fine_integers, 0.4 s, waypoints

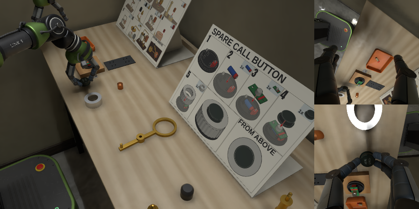R 421 -73 39, 0 1 -100, -100 6 0, 27, tips 0 -22 145, 12 22 146, -12 23 147. L 416 249 117, 0 0 -100, 94 35 0, 126, tips 0 75 145, 12 -74 147, -12 -74 147. Base. Camera 202 -907 683, 39 62 -68, 84 -54 0
42058,-7293,3896,-21540,22781,25,2716,0,-2167,14506,1151,2233,14643,-1152,2286,14662,41621,24937,11707,-17883,-25797,62,12610,0,7540,14534,1152,-7423,14672,-1152,-7385,14655,0,0,0

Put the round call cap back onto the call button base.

43824,-3953,6725,-21554,22773,33,1272,0,-1757,14391,1152,2015,14569,-1151,1908,14573,41611,24950,11708,-17881,-25796,59,12610,0,7447,14547,1152,-7368,14682,-1151,-7353,14674,13,4,1
